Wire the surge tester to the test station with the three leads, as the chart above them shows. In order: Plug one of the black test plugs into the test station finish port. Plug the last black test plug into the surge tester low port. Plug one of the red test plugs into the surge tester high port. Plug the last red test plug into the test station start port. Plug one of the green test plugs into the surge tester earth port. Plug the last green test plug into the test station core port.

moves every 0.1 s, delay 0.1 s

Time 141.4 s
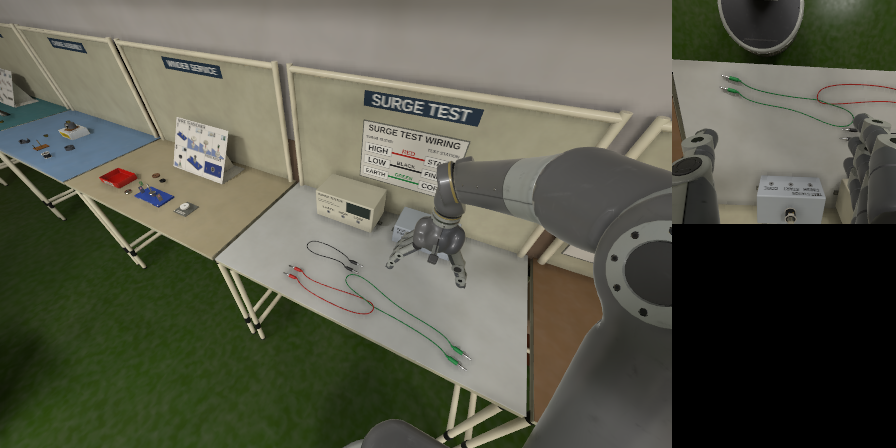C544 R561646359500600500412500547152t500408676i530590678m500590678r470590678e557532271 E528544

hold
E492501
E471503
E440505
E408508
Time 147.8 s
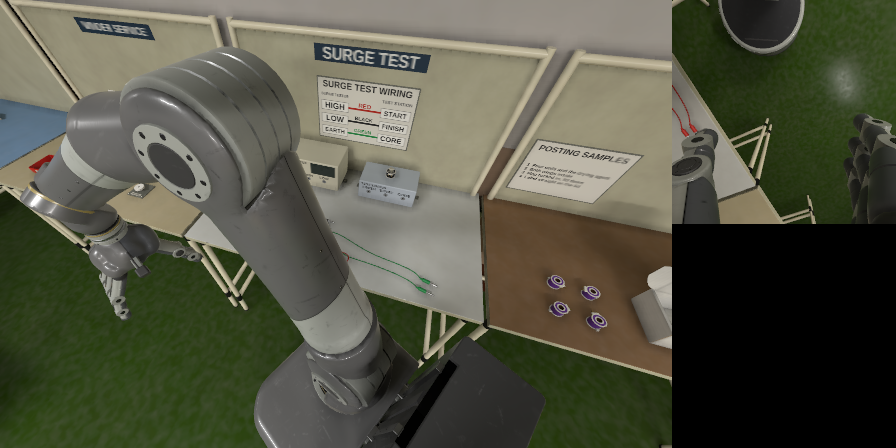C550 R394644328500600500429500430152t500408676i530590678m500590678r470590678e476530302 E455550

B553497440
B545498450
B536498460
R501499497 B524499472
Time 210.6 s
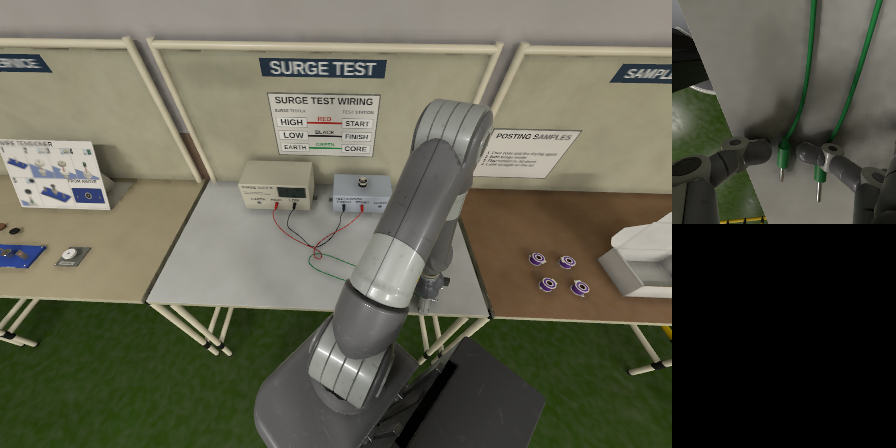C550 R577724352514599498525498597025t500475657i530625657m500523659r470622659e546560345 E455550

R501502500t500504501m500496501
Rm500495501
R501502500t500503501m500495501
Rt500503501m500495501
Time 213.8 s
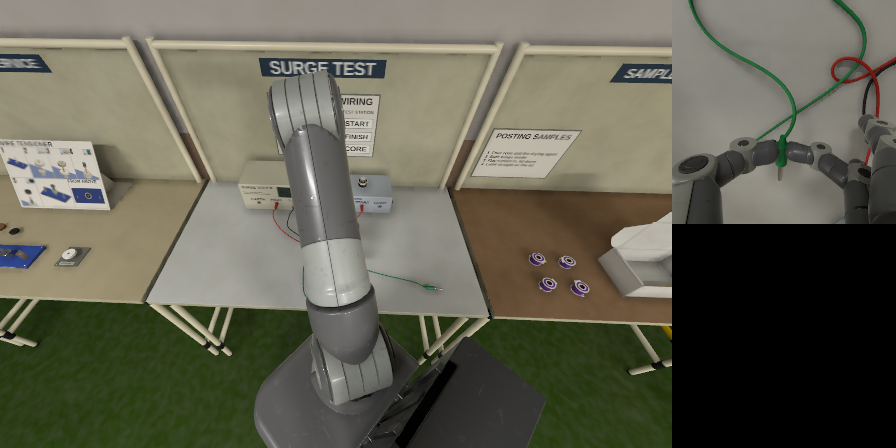C550 R502709392511599507450499586006t500483657i530594676m500512660r470595676e485552345 E455550

R445501525500482501500
R445501525500482500500
R445501526500482500500
R445501527500482501500
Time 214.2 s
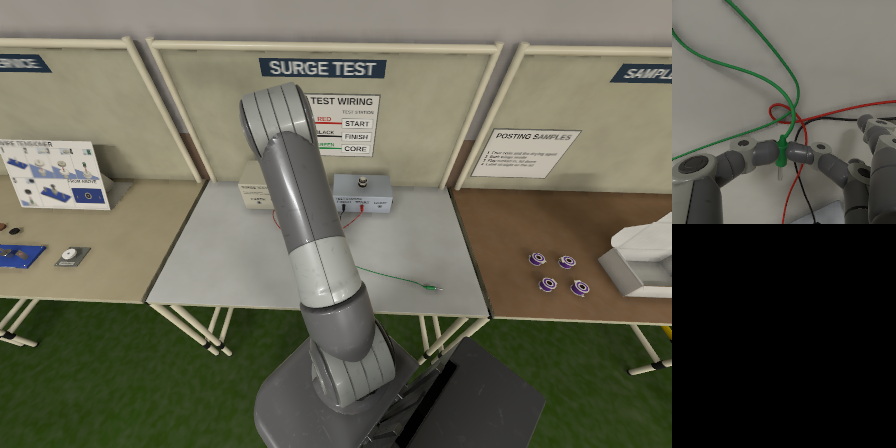C550 R477710403508599509427500569005t500483657i530594677m500512660r470594676e475557346 E455550

R446500527500482501500
R445500527501482501500
R444500528501482501500
R445501529500482500500
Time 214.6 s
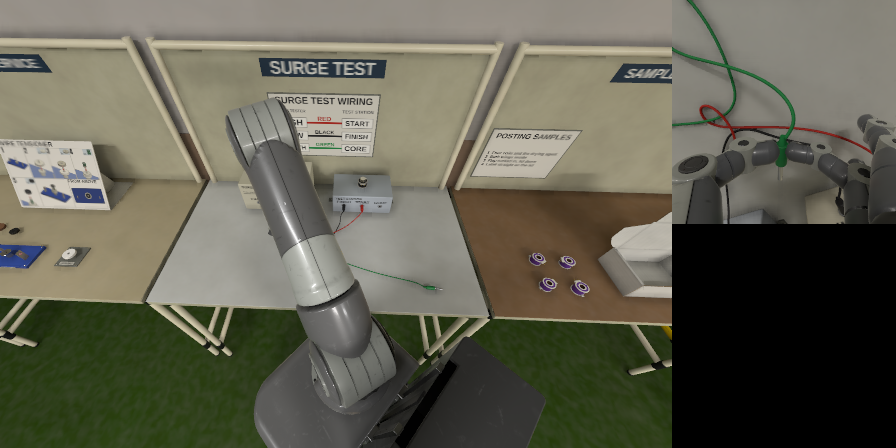C550 R452710416505599511411499546005t500483657i530594677m500512660r470594676e467565350 E455550

R446501530500482500500
R446502531501482501500
R447504532501482501500
R455507532501484501500
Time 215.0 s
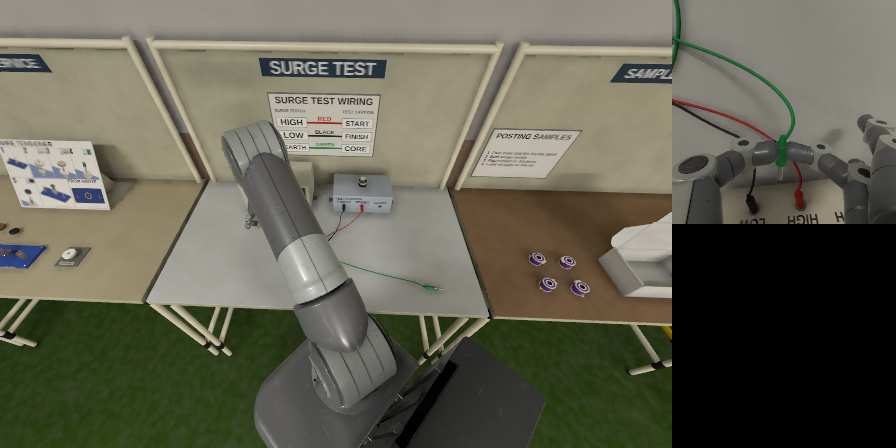C550 R428711429502599511402500519005t500483657i530594677m500511660r470594676e461580356 E455550

R465509532501488501500
R477509528501493501500
R489507520501497501500
R497504511
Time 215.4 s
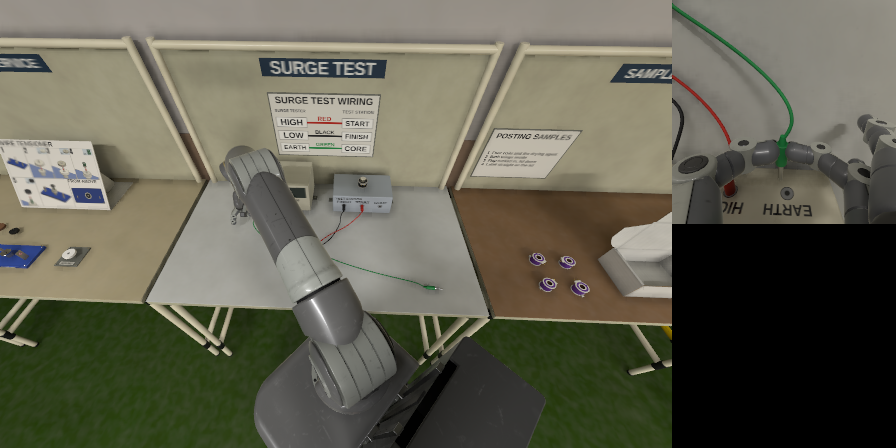C550 R414714442500599511400500503005t500483657i530594677m500511660r470594676e458597361 E455550

R500501505
hold
hold
hold
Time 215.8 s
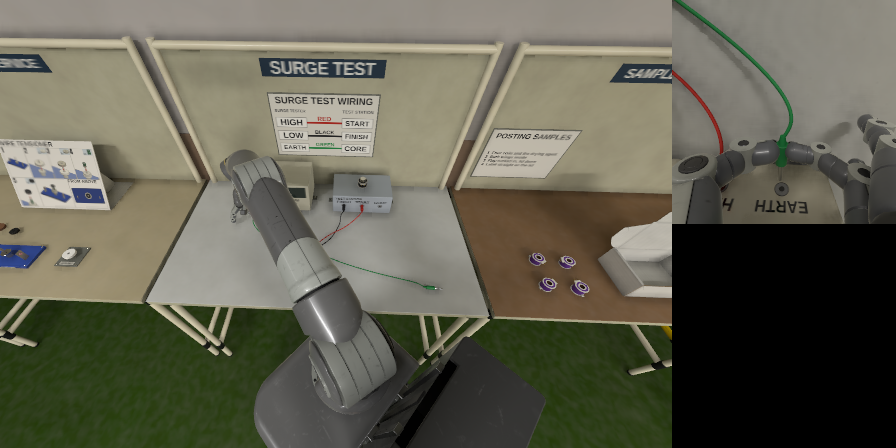C550 R414715444500599512400499503005t500483657i530594677m500511660r470594676e458598361 E455550

R500499501
R500499503
R499500505500499499500
R499500506
R499499505501499500500
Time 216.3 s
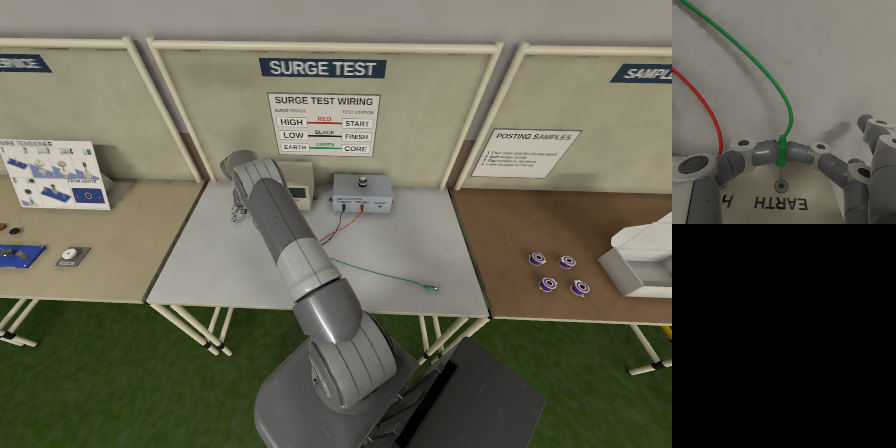C550 R413715446500599512400500502005t500483657i530594677m500511660r470594676e458601362 E455550

R500499506
R500499505
R499500505
R499500505
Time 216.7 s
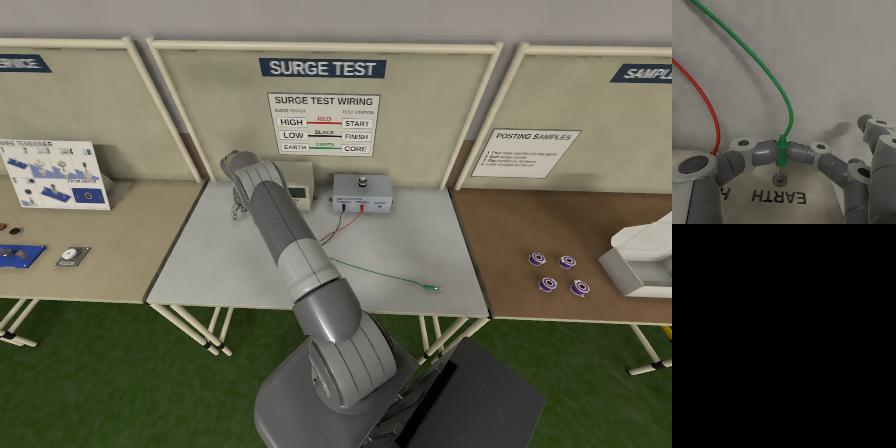C550 R413714448500599513400500502005t500483657i530594677m500511660r470594676e458603362 E455550

R500500506
R500500506500499500500
R500500505500498500500
R499499505500497500500
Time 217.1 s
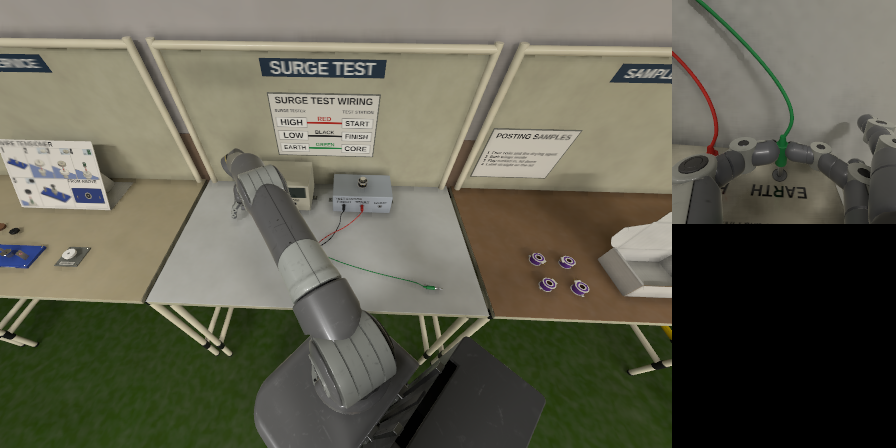C550 R413715450500599513400500501005t500483657i530594677m500511660r470594676e458607363 E455550

R500499505500495500500
R500500505500495500500
R500500503500497500500
hold
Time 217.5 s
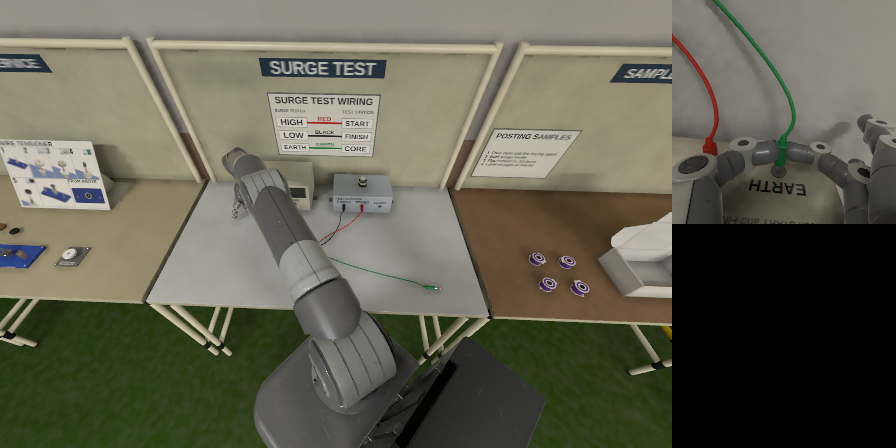C550 R413715452499599512400500495005t500483657i530594677m500511660r470594676e459609364 E455550

R499499501
hold
Rt500506497m500490495
R499500501t500500501m500499500
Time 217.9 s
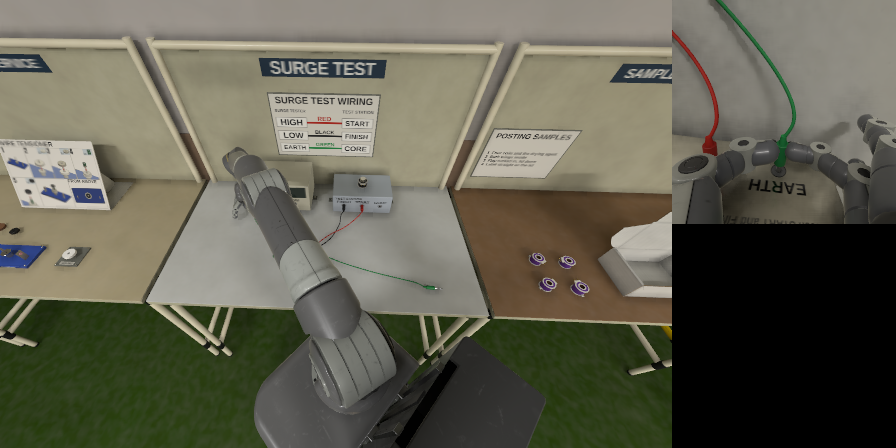C550 R413715452499599512400500495005t500483657i530594677m500511660r470594676e459609364 E455550

Rt500498500m500501500
Rt500497499m500502499
R500500499501499500500t500496499m500503499
R500501494501498500500t500495500i500509496m500507500r500509496
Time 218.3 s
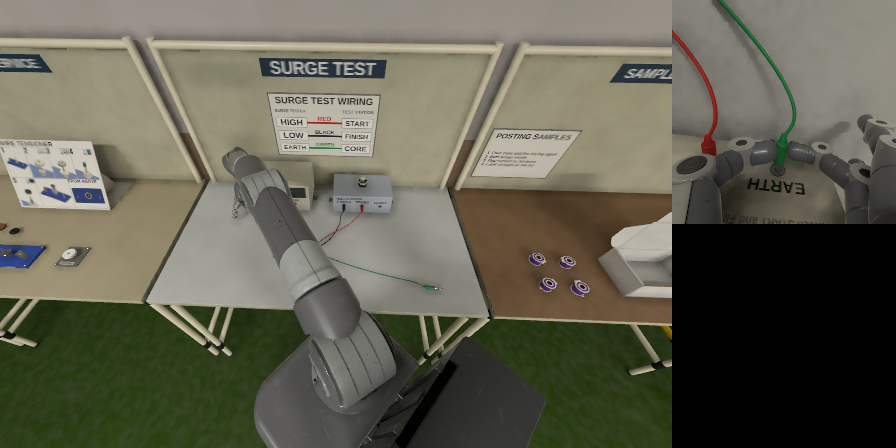C550 R413715452499599513400500494010t500480657i530594677m500514660r470594676e459608364 E455550

R500501491502497500500i500517491r500519490
R500503491504495501500t500500501i500517490r500520488
R500503492503496501500i500516490r500516489
Ri500514489r500512491
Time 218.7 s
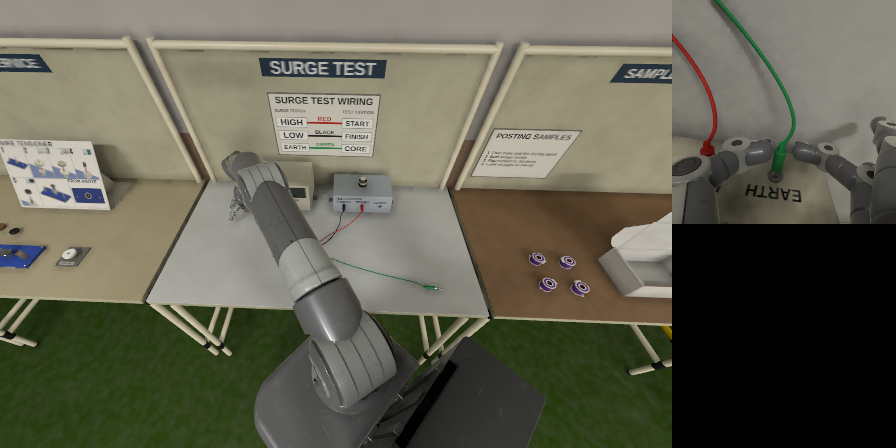C550 R413716449497599517401499489020t500477658i530611668m500520660r470613666e459600362 E455550

Ri500511491r500509493
hold
hold
R501500500t500505500i500502499m500495500r500501499
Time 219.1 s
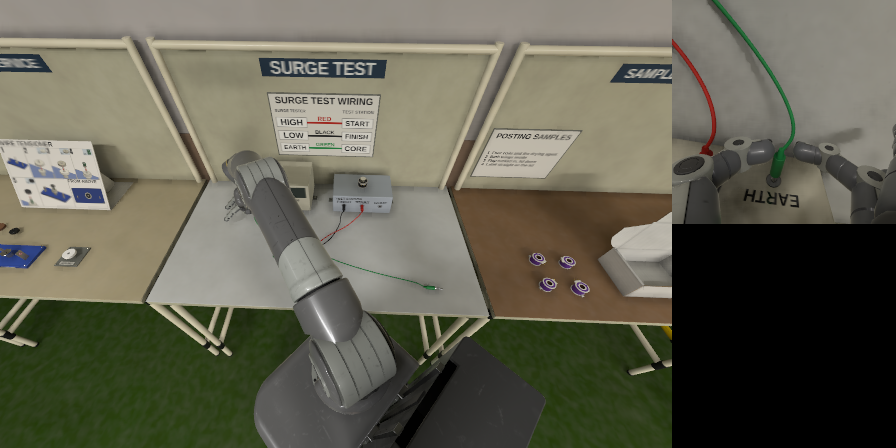C550 R413716448497599517401499488019t500478658i530623658m500520660r470624658e459600362 E455550

R501501500r500501499
R501501500t500505500m500495500
R501500500t500504500m500495500
Rt500504500m500495500
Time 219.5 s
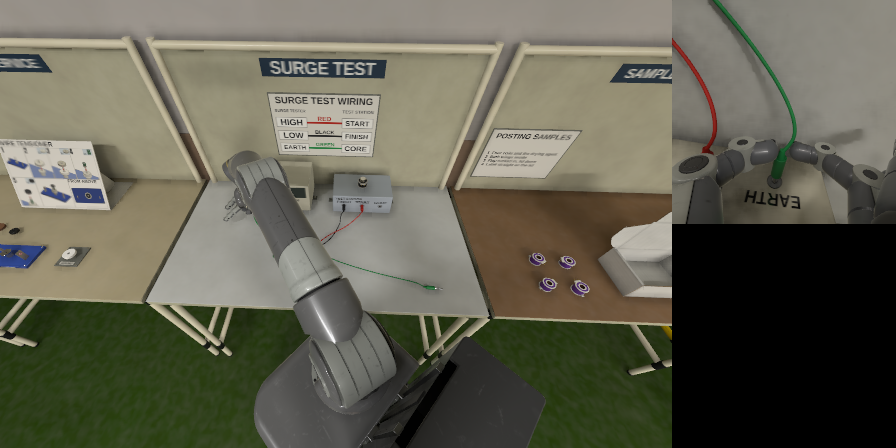C550 R413716448497599517401499488009t500482658i530625657m500515660r470625657e459600362 E455550

Rt500499500m500494500
R500500501t500498499m500494499
R500501502m500494499
R501501503m500494499
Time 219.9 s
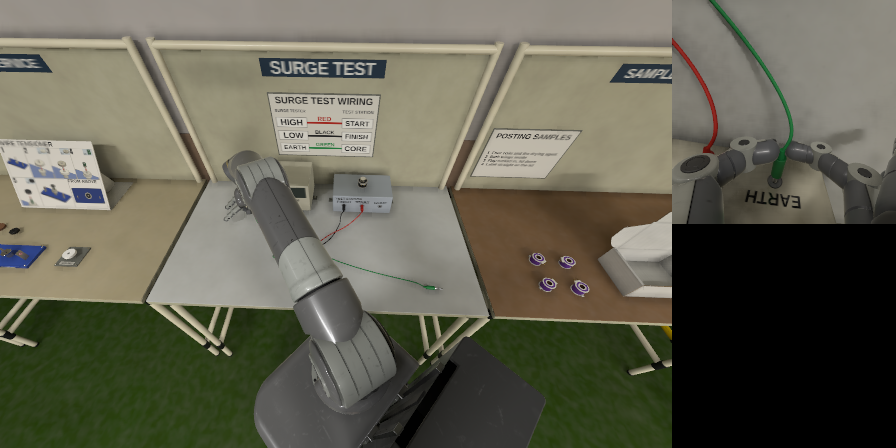C550 R413716449497599517401499488006t500482658i530625657m500511661r470625657e459600363 E455550

R501500504m500497499
R501500506501500499500t500506498i500497502m500492495r500497502
R502500508t500511495i500494505m500485490r500494505
R501500508500500500500t500515493i500493506m500479486r500493506
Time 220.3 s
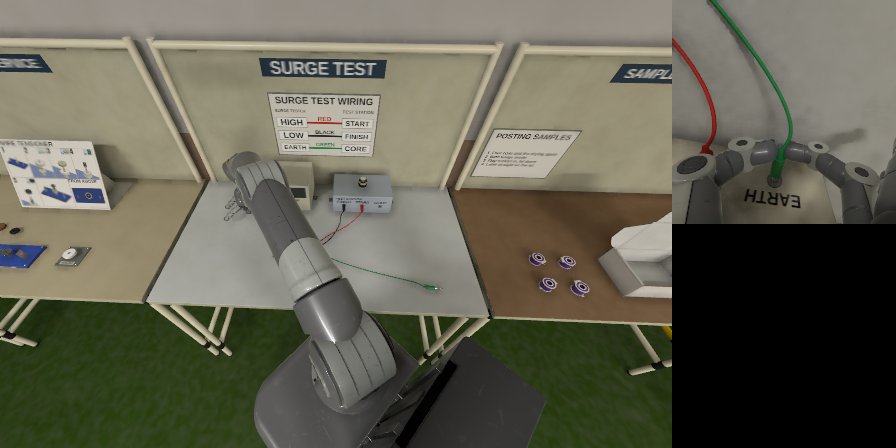C550 R413716450498598517401500489004t500482658i530623659m500509660r470622659e459602363 E455550

R501499509i500492506r500492506
R501499510i500492506r500492506
R500498510i500492506r500492506
R500499509i500492505r500492505
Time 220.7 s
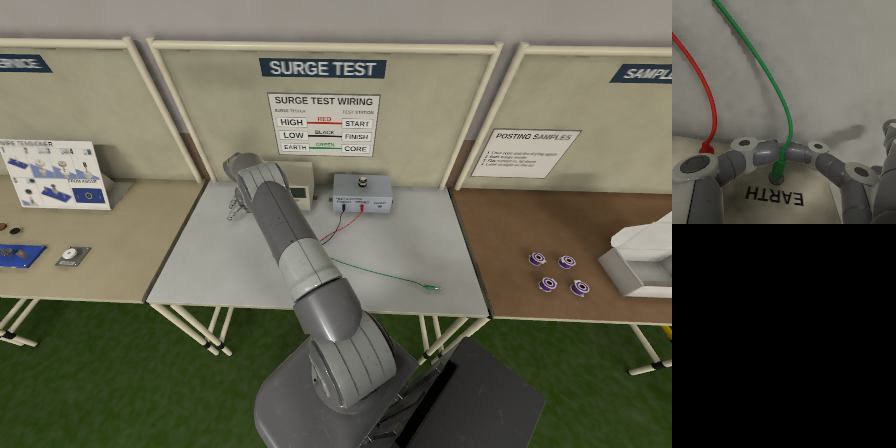C550 R414716452498599517401500489002t500484657i530613666m500509660r470613666e459604364 E455550

R500498510i500492505r500492505
R501498510i500492505r500492505
R501498511i500492505r500492505
R501498513
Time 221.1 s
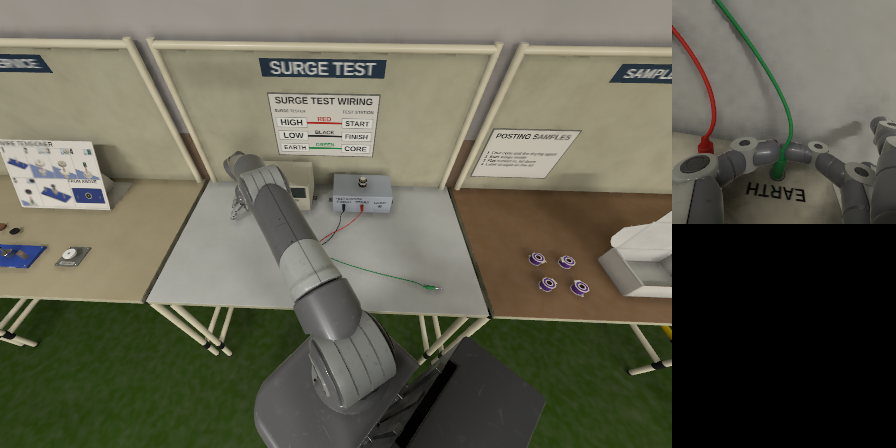C550 R413716453498599517401500490002t500484657i530604672m500509660r470604672e459607365 E455550

R501497514
R501497515
hold
R500502502500500500500
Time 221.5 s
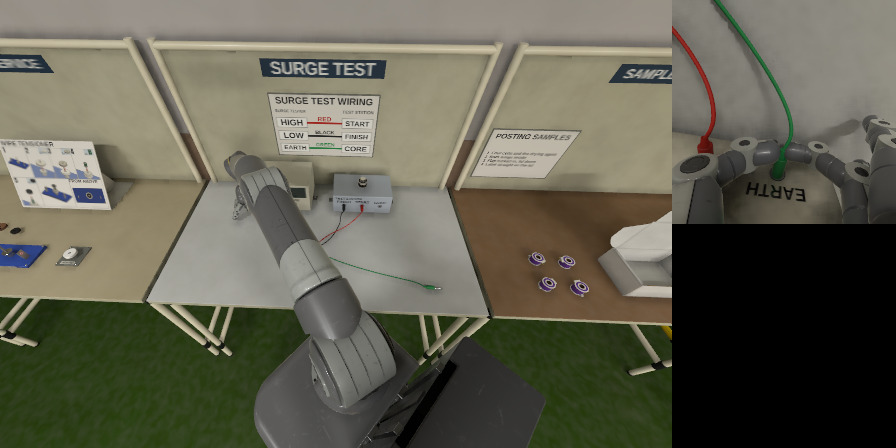C550 R413716454498599517400500490002t500484657i530599675m500509660r470599675e459607365 E455550

hold
hold
hold
R500501504
